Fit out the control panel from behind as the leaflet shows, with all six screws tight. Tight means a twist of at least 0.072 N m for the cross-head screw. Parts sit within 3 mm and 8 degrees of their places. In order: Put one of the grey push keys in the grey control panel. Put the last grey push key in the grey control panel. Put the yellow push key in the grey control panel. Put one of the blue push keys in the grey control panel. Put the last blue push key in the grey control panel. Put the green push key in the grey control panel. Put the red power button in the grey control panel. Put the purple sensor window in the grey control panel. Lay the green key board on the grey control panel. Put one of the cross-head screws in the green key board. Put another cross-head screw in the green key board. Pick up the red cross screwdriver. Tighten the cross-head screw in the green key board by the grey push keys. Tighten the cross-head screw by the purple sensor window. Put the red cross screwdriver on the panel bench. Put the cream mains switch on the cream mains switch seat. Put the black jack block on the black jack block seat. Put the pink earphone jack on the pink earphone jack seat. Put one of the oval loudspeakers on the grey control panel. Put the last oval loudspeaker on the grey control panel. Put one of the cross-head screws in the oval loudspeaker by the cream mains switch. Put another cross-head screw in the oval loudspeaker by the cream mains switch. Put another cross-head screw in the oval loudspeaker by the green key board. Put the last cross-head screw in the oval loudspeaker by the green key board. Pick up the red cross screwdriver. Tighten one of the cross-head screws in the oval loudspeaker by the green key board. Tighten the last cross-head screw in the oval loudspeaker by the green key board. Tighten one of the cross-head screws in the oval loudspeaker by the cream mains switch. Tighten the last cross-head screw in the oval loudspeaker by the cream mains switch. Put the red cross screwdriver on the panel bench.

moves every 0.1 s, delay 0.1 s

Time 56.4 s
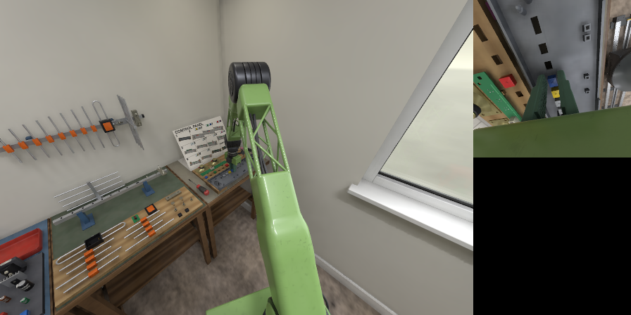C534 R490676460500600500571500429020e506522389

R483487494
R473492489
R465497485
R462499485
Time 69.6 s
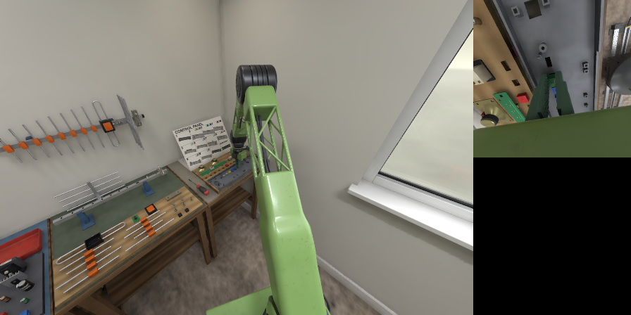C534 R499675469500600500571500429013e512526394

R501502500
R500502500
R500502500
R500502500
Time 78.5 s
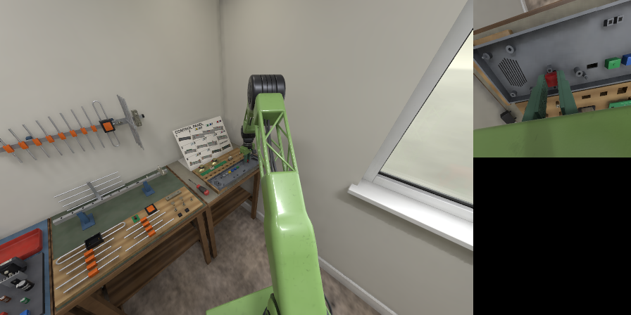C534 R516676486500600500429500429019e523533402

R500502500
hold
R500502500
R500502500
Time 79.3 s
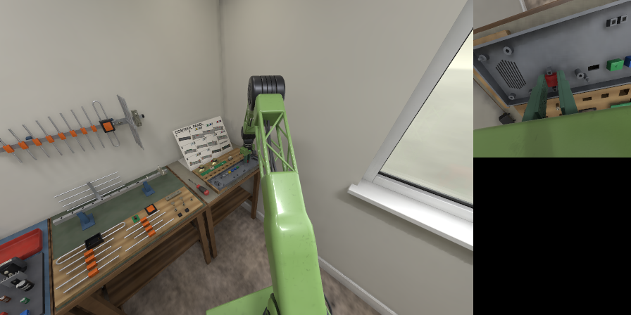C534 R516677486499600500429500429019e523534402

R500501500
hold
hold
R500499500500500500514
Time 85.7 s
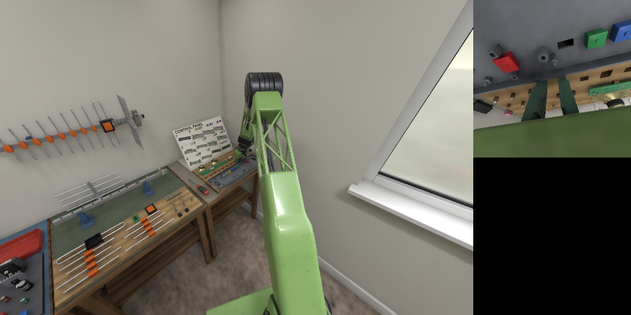C534 R498679489478595522429500429020e520531400

R499499502
hold
R499499500
R500498500
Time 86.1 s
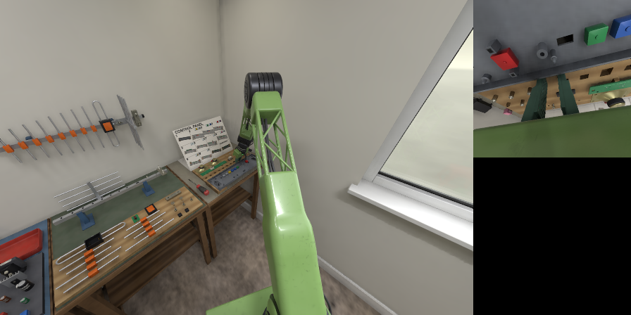C534 R498678490478595522429500429020e519531400

hold
hold
hold
R500498499
R500497499
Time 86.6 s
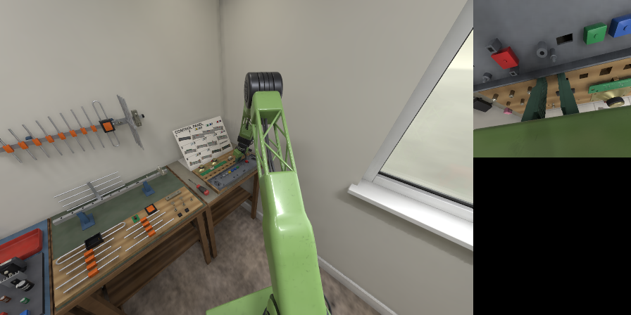C534 R498678489478595522429500429020e519531399

R500497500
R500498501
R500497500
R500497500
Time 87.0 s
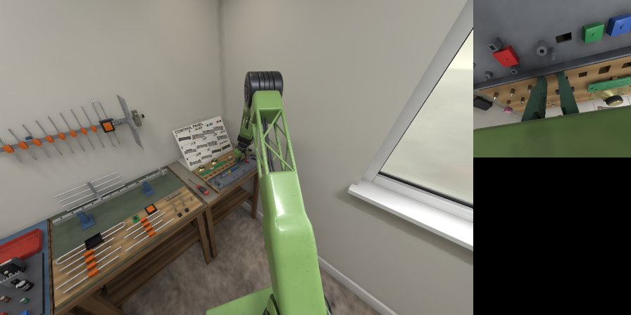C534 R498677489478595522429500429020e520530399

R500497500
R500498500
R500498500
R500497500
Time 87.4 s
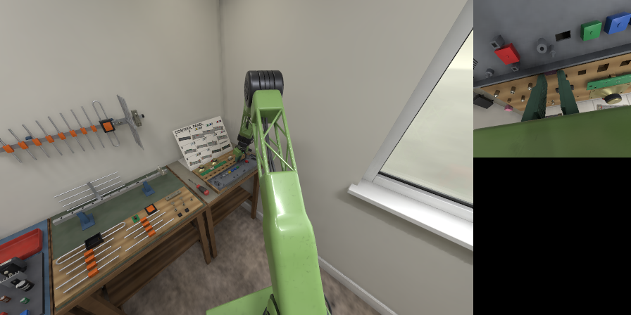C534 R498676489478595522429500429020e520530398

R499497500
R499497501
R499494500
R499490499
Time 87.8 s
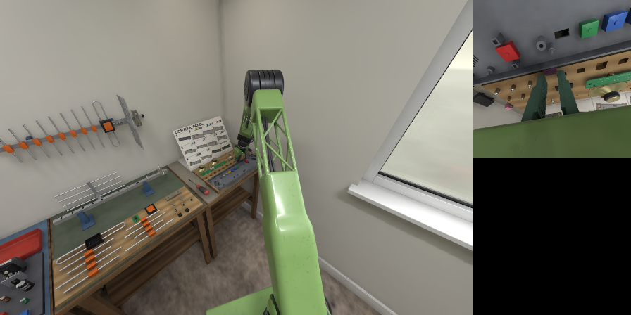C534 R497674490478595522429500429020e519529397

R499488499
R499490500
R499489500
R499489500
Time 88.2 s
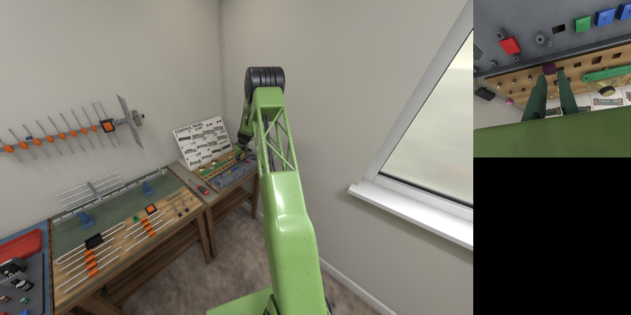C534 R497669489478595522429500429020e519526395

R500493500
hold
hold
hold
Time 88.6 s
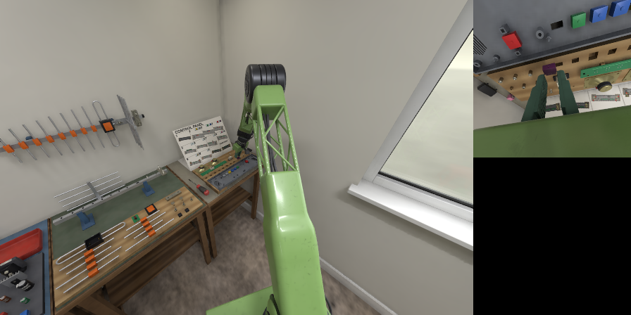C534 R497667489478595522429500429020e520525394

R499500490
R499500479
R499499475499500499500
R499500476
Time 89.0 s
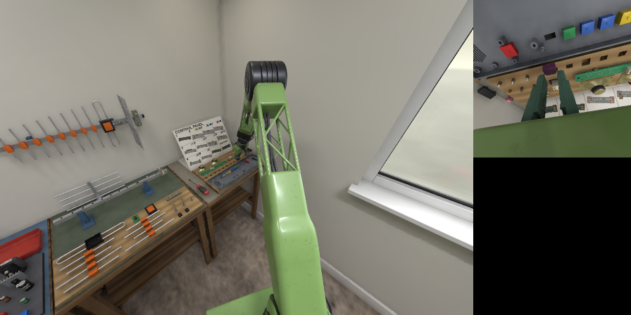C534 R497667484478595522429500429020e519522392

R493500474
R488500471
R486500470
R486499470
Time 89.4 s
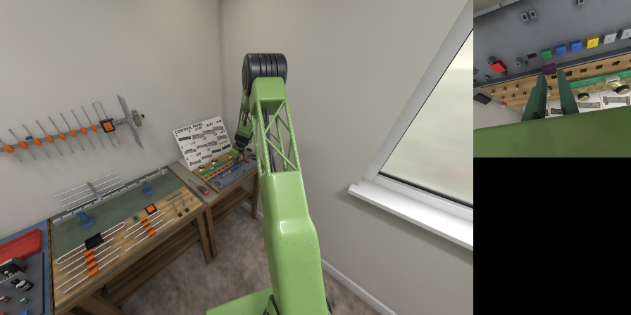C534 R492667470479595522429500429020e516516385

R485500470
R485500471
R487499470
R486500470
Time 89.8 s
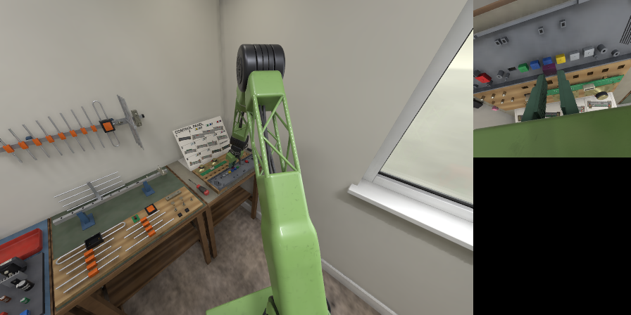C534 R485667457479595522429500429020e511511379

R486500471
R487501472
R491505481
R495508491
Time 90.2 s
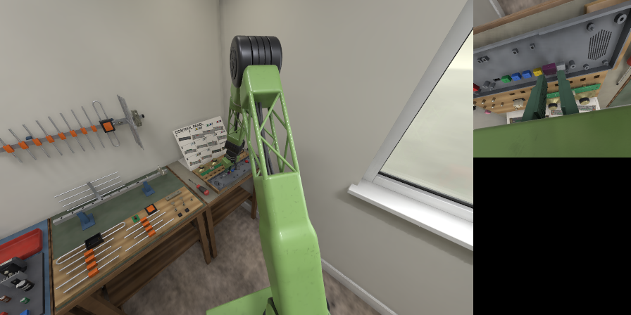C534 R480667445479595522429500429020e507508374

R497509495
R497509495
R497509495
R497508495
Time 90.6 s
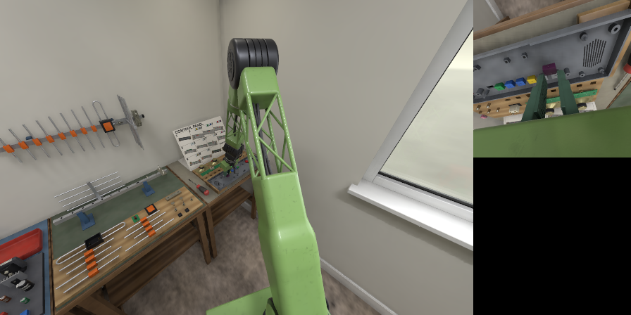C534 R479671443479595521429500429020e506510376

R498505497
hold
hold
hold
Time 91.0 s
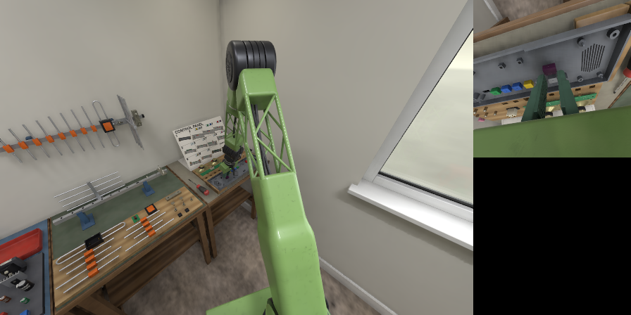C534 R478673442479595521429500429020e505510377

R500501500
R500502500501500500500
R500503500
R500503500
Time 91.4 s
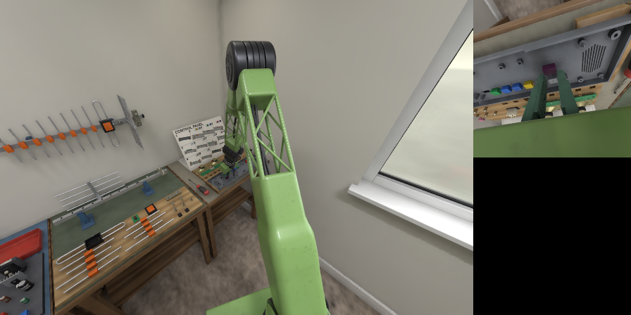C534 R478674442479595522429501429020e505511377

R500503500500500501500
R500502500
hold
hold
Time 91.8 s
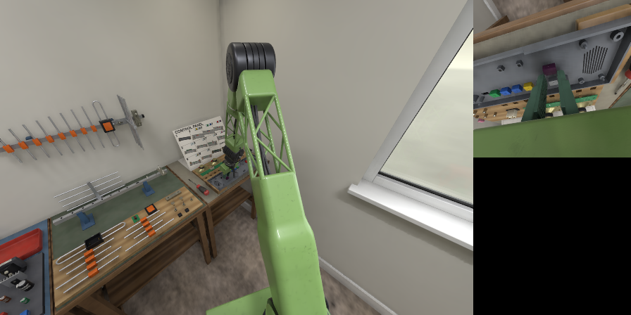C534 R478674442478595522429500429020e505511378

R500500500500500500514
R500500500500500500508
hold
hold
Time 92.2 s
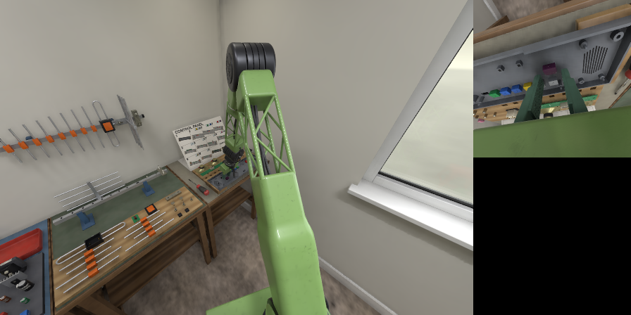C534 R478674442478595522429500429028e505511378

hold
hold
R499500499501500501500
R499500499503500503500
R500500500504500504500
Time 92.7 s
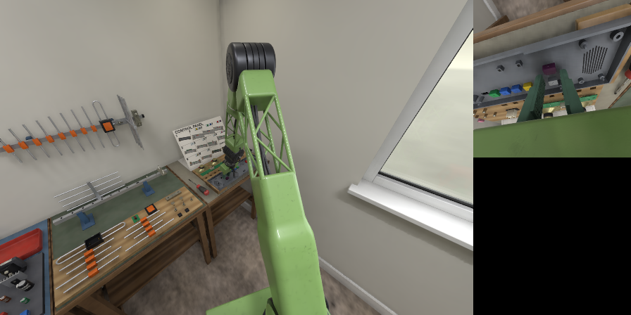C534 R478674442477594523429500429028e505511378

R501499500503500503500
R500499499503500503500
R500500500503500504500
R500500501504500504500
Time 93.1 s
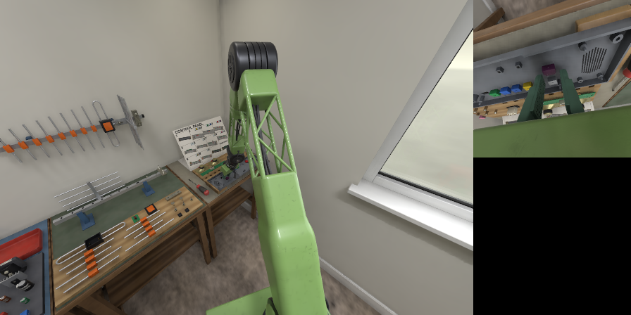C534 R478674442472592528429500429028e507511378

R500499500505500505500
R500499499506500506500
R501499501507500507500
R501499501508500508500
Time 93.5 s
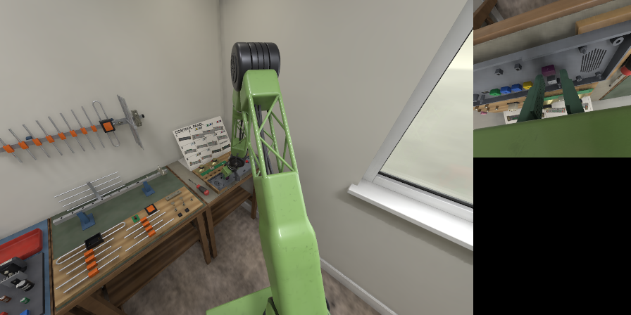C534 R478674442465587535429500429028e509511379

R501499500510500510500
R501499499511500512500
R501499500511500512500
R501499500512500511500
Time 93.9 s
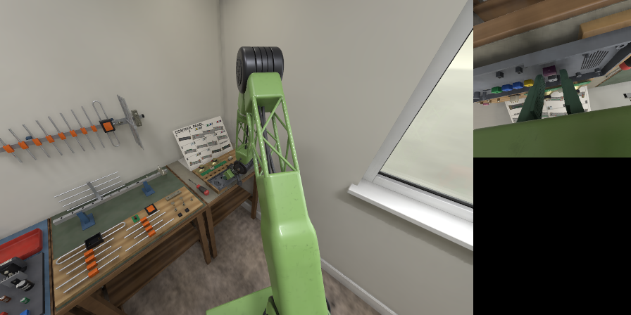C534 R478673442452574548429500429028e514515384

R501499499512500511500
R501499498511500512500
R501499499511500512500
R501500499507500508500
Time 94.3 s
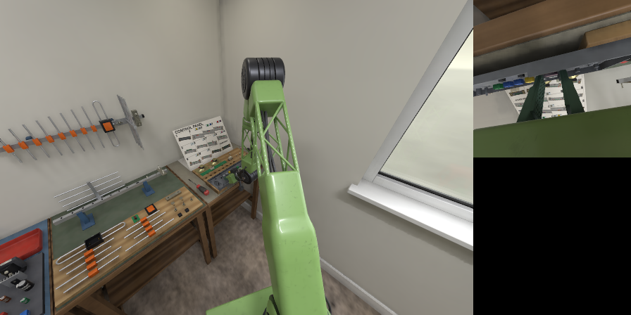C534 R479673442442556559429501430028e518524393

hold
R499499499501499501500
hold
hold
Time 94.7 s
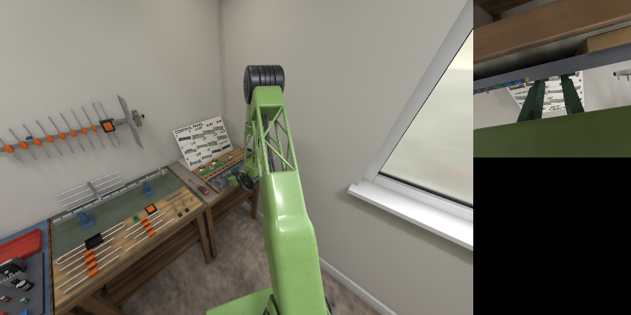C534 R479673441439550562429501429028e519526395

R499501500
R499502501
R499502501
R499502501
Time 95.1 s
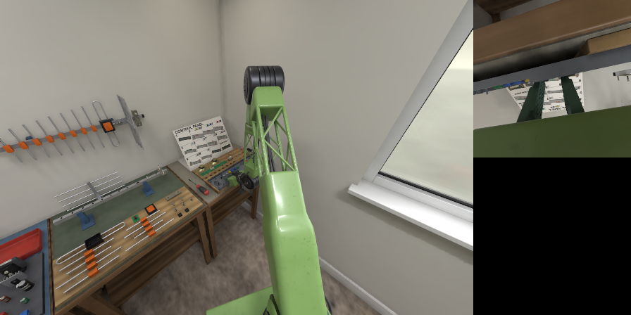C534 R479673442439550562429501429028e519526395

hold
hold
hold
R500501500500499500485
hold
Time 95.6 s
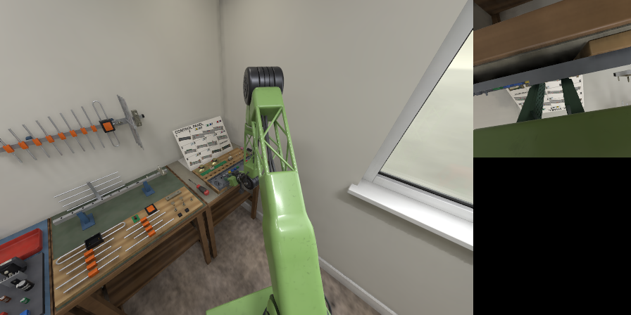C534 R479674442439550562429501429028e518527396

R500500500
hold
hold
R500500500499500500492
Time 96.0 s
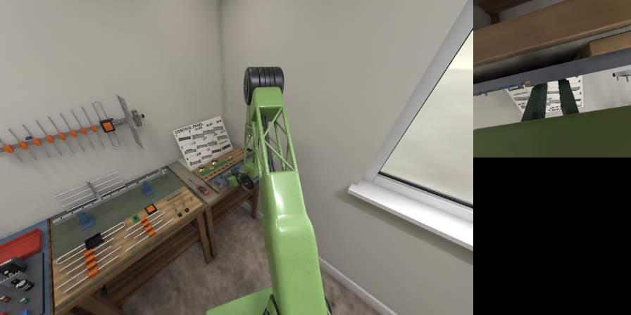C534 R479674442438550561430501429020e519527396

hold
hold
R500495500
R500492500
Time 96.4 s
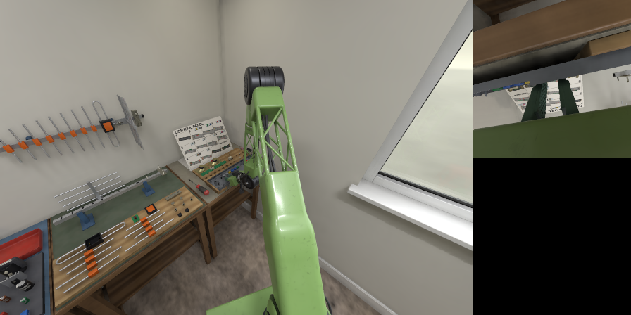C534 R479674442438550561430500429020e519526395

R500494499495500495500
R500499500490500490500
R501499499489500488500
R502501499488501487500
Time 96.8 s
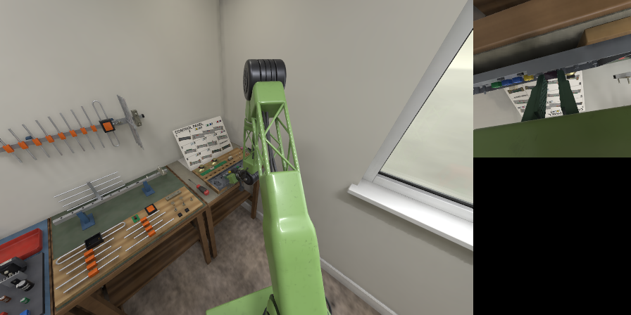C534 R479671442443561555430500429020e517518387

R501500499488500487500
R500500498487500487500
R501501499487500488500
R502501498489500488500
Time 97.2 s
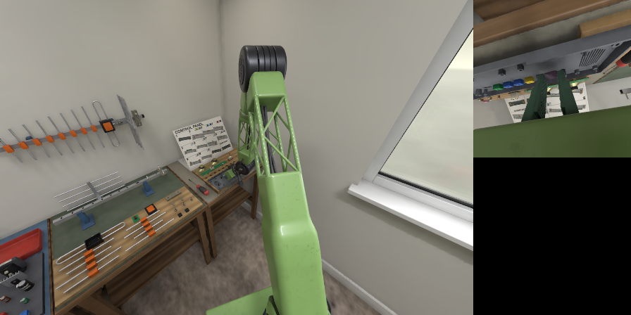C534 R479672441457580542430499429020e512511379

R502501499491500490500
R501500499494500493500
R500500500495500495500
R500501498495500495500
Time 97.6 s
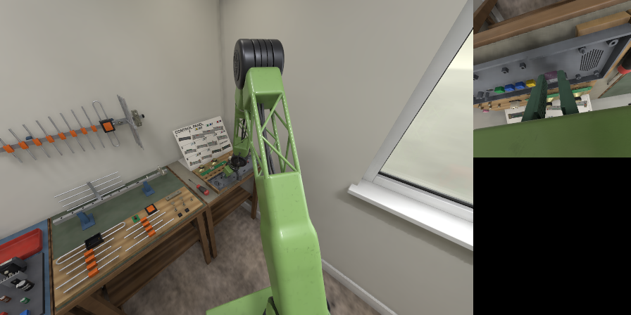C534 R480672441468589532430500429020e509509376

R501501499495500495500
R500501499495500496500
R500500499496500496500
R501500500497500496500
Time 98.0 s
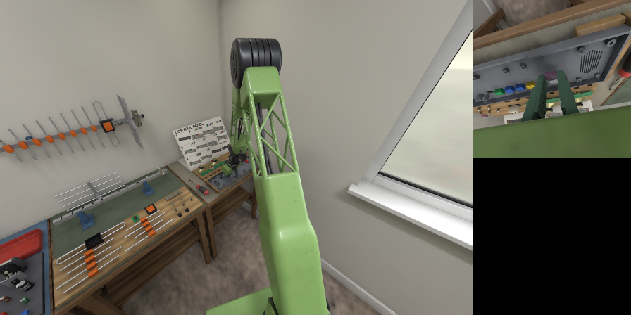C534 R480672440474593525430499429020e508509376

R501501500497500496500
R500501499496500497500
R499500499496500496500
R500500500496500496500
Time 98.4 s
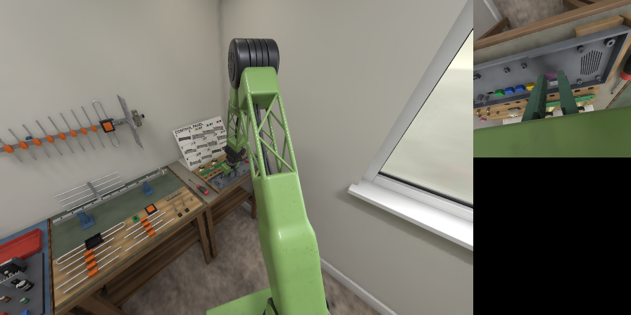C534 R480672440479596520430499429020e506509376

R500501499496500496500
R501501499495500495500
R501501500495500494500
R502501500494501493500
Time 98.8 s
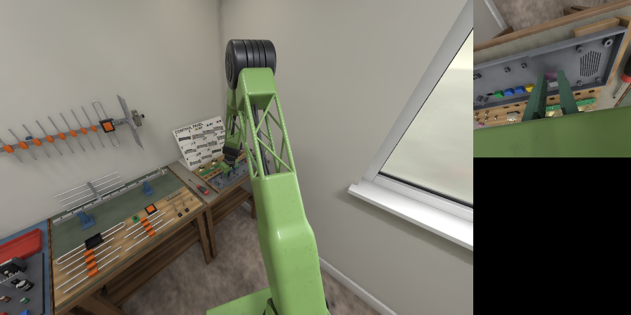C534 R480672440486598513430499429020e504510376

R502501499492501492500
R501502498490500489500
R502502498488500488500
R502502498488500487500
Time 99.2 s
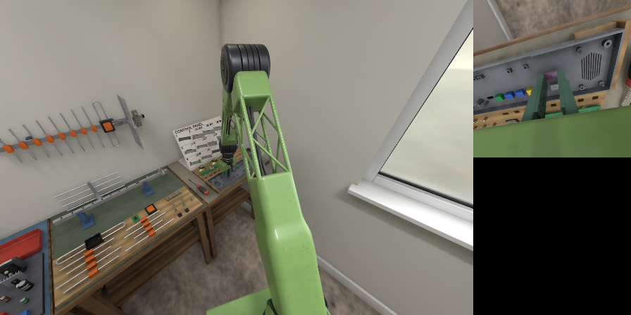C534 R481673439497600502429500429020e500513378

R502502499488500487500
R501502499488500488500
R502502498488500488500
R502501498488500487500
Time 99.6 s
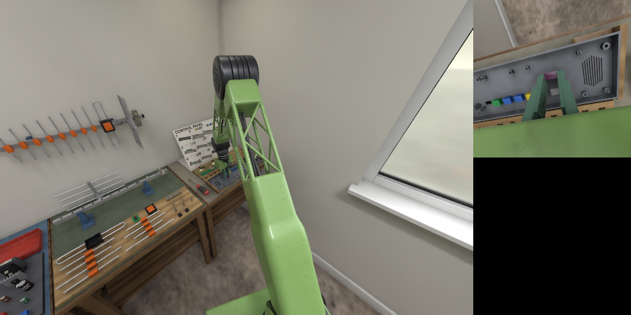C534 R482674439518597482429500429020e492522385

R502502498488500487500
R502502498488500488500
R501501499492500493500
hold
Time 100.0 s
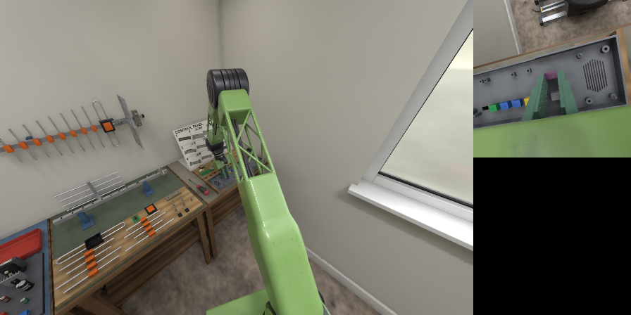C534 R483674438534587465429500429020e487530391

hold
hold
hold
hold
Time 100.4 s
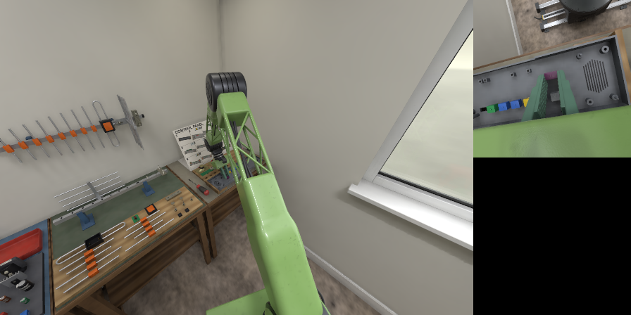C534 R483674438535587465429500429020e486530391

hold
R500501500
R500502500
R500502500
R500502500
hold
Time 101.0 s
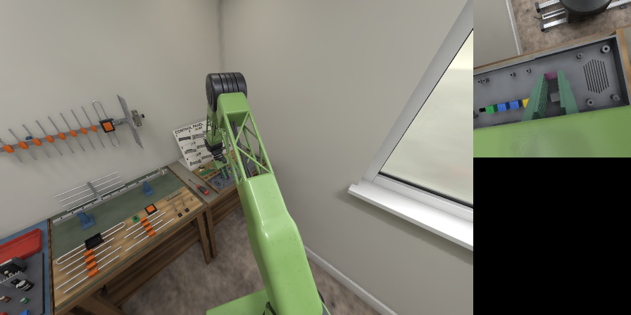C534 R483675438535587465429500429020e486531392

R500501500
R500502500
hold
R500500500
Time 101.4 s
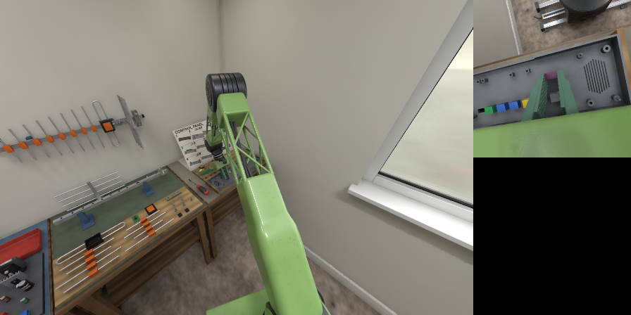C534 R483676438535587465429500429020e486531392

hold
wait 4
R500500500500500500514
R500500500500500500508
hold
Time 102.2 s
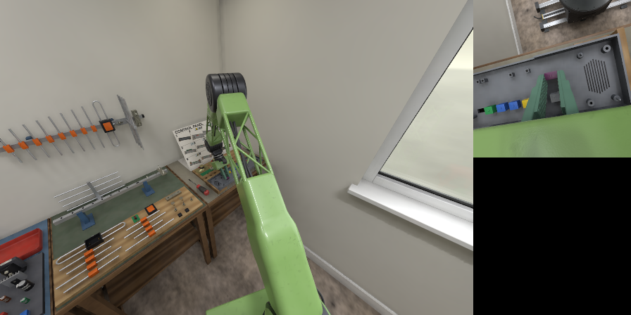C534 R483675438535587465429500429027e486531392

hold
hold
hold
R499497501
R498493502
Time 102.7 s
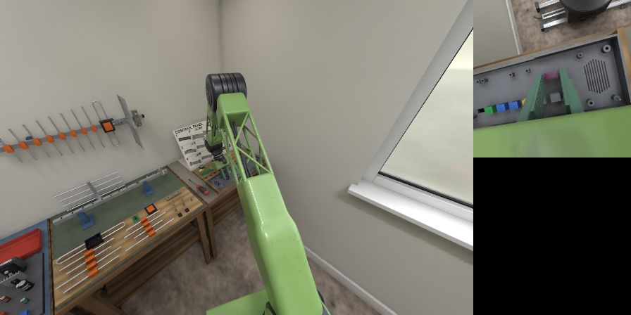C534 R483675438535587465429500429028e486531392

R498492502
R498492502500499500500
R499490501500493502500
R500489501500487505500
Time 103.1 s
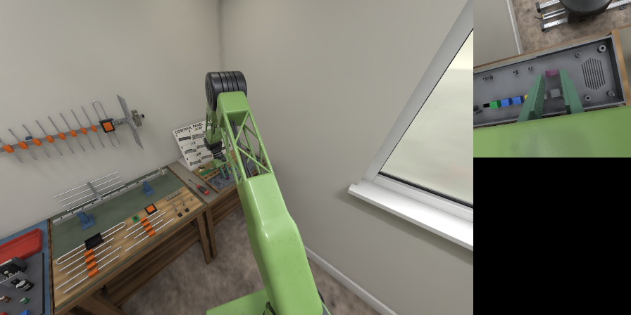C534 R482671439535587466433499426028e486528389

R501493500500484506500
R501499500500483506503
R501500500500483506503
R501501500500484506495
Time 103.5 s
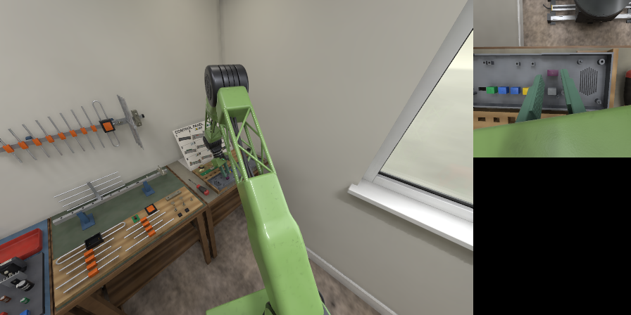C534 R482669439535590474451494413031e487525386

R500502500500484506500
R500501500500484507500
R500500500500484507500
R500500500501483506500
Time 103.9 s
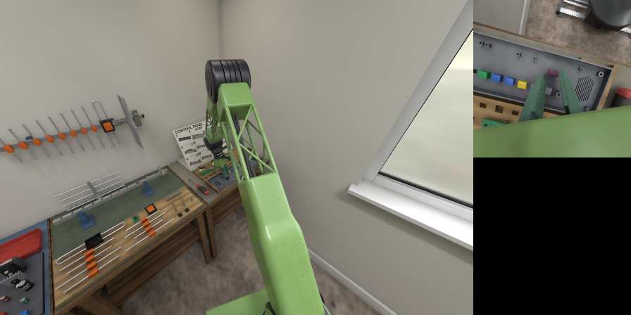C534 R482670439530594483478490403026e489520382

R500501500500483506500
R500501500500484506500
R500501500500484506503
R499500499500484506497
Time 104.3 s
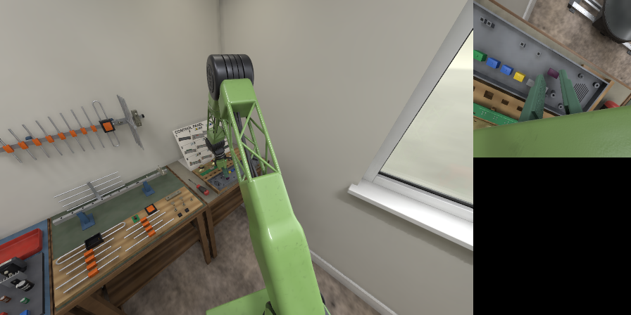C534 R482671439526596490501489401026e490518380

R500501499500484507500
R500501499500484507500
R500500499500484506500
R499501499500483506500
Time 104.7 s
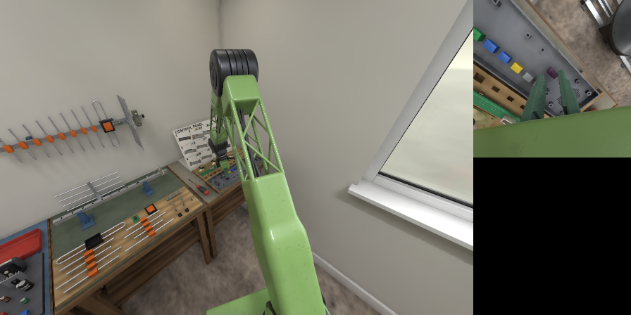C534 R482671439518598496527491404023e493515378

R499501499500483507500
R499500499500484507500
R499500499500484506503
R499501499500484506497
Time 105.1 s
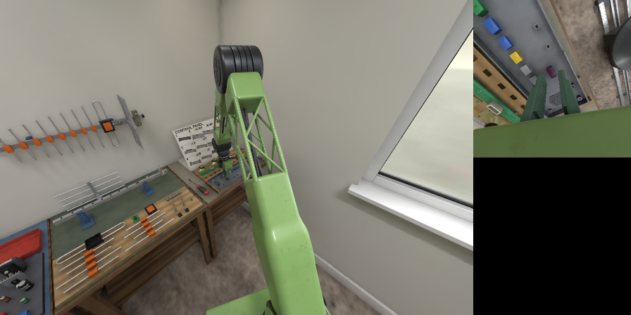C534 R482671438508600499554495416025e497512377

R500501498500484506500
R500500498500485506500
R499500499500490504500
hold
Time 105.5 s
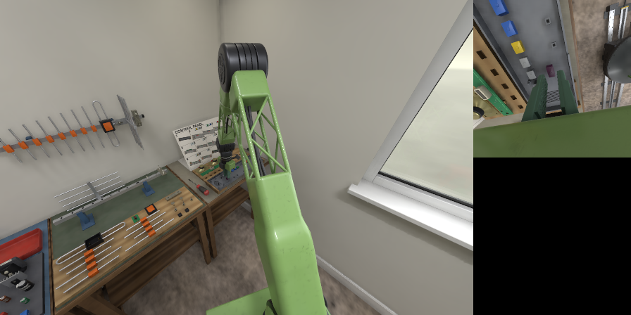C534 R481671438500600500571500429020e500511376

hold
hold
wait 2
R500505500
R500510501500501500500
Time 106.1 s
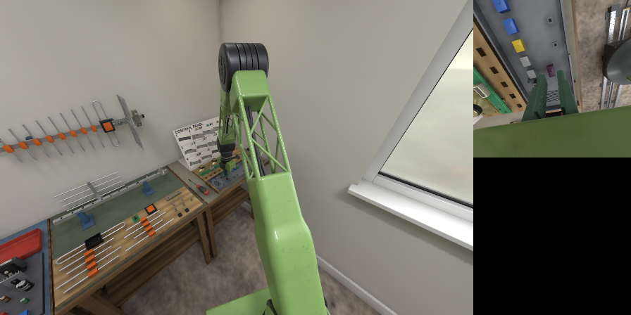C534 R481671438500600500571500430020e500511377

R500511501
R500507500
R500505500
R500505500
